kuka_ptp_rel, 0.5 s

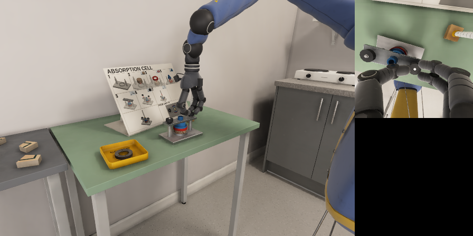R joints 128 18 -126 114 -55 24 -91, 679 -27 87, 0 0 -100, 4 -100 0, 17, tips 0 -20 158, 15 19 161, -15 20 161. Torso joints 548. Base. Camera 169 646 359, 62 -71 -33, -75 -66 1

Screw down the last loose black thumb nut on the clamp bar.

PTP_REL {A1 -3.27, A2 1.98, A3 4.57, A4 -0.42, A5 -5.17, A6 -1.55, A7 50.71}
GRIP(2.3)
SET_thumb({thumb_x 0.0, thumb_y -2.0, thumb_z 1.1})
SET_index({index_x 0.0, index_y 2.0, index_z 1.0})
SET_middle({middle_x 0.0, middle_y 2.0, middle_z 1.1})
SET_torso({t1 -0.9})
